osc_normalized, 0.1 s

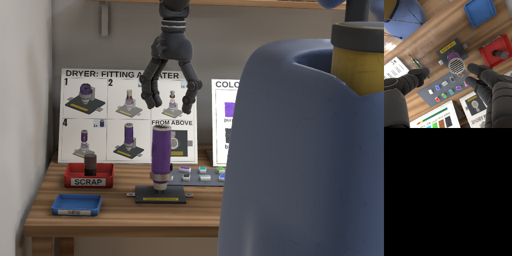R 646 116 255, 0 1 -100, 80 60 1, 75, tips 0 -49 176, 15 48 178, -15 48 178. Camera -845 617 584, 91 -34 -24, -34 -94 4

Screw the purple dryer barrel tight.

[-0.037, -0.021, 0.041, 0.000, 0.000, 0.000, 0.01, 0.000, 0.000, 0.000, 0.000, 0.000, 0.000, 0.000, 0.000, 0.000]
